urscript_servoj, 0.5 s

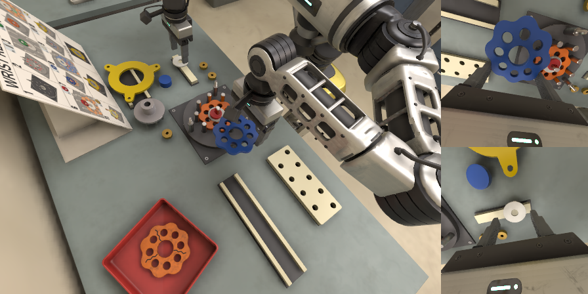R joints 94 57 -102 124 -93 82 -119, 356 -206 56, 0 0 -100, 12 -99 0, 65. L joints 89 53 -82 131 -86 96 -95, 323 174 119, 0 0 -100, 12 -99 0, 91. Torso joints 365. Base. Camera 547 384 566, -27 -37 -89, -89 45 8
servoj([1.6352, 0.9952, -1.7722, 2.1721, -1.6254, 1.4309, -2.0803]) # right
rq_move(105) # right
servoj([1.5523, 0.9312, -1.4360, 2.2863, -1.4969, 1.6695, -1.6601]) # left
rq_move(43) # left
set_torso([0.365])
set_base([0.000, 0.000, 0.0000])

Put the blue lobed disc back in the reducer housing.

servoj([1.6355, 0.9946, -1.7717, 2.1722, -1.6244, 1.4314, -2.0797]) # right
servoj([1.5536, 0.5376, -1.4874, 2.1776, -1.5386, 1.6344, -1.3769]) # left
rq_move(66) # left
set_base([0.000, 0.000, 0.0005])
